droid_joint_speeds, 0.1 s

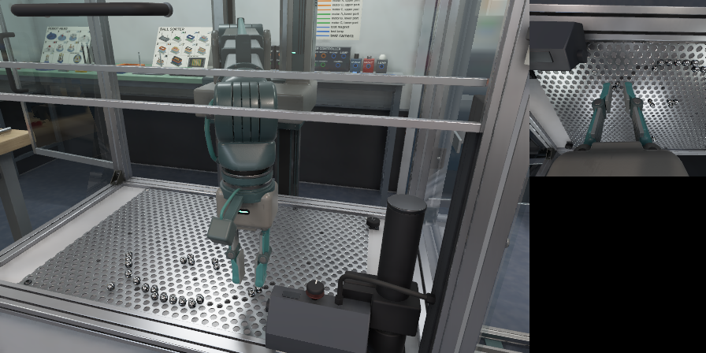R joints -19 88 174 174 0 -88 17, 812 268 52, 0 0 -100, 5 -100 0, 19. Torso joints 614. Camera 1221 408 382, -88 -25 -39, -27 96 0

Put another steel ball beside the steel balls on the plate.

[0.00, -0.06, 0.000, 0.000, 0.00, 0.06, 0.00, 0.80, -0.001]
